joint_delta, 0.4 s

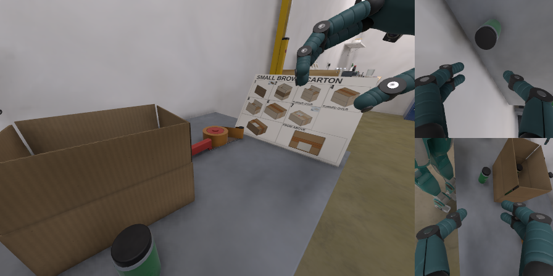R joints 91 82 -81 110 140 -62 -10, 389 -155 1057, -15 66 -74, 76 56 34, 58, tips 0 -38 145, 12 37 147, -12 37 146. L joints 84 79 -91 68 -97 66 -157, 542 593 943, 19 35 -92, -95 -16 -25, 66, tips 0 42 146, 12 -41 147, -12 -41 146. Torso joints 485. Base. Head 0 26. Camera 200 1 1073, 90 0 -44, 0 -100 0

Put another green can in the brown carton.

R500500500499500498499501t500500500i500501500m500500500 L500500500502499499501501t500500500i500500500m500500500 B498511454
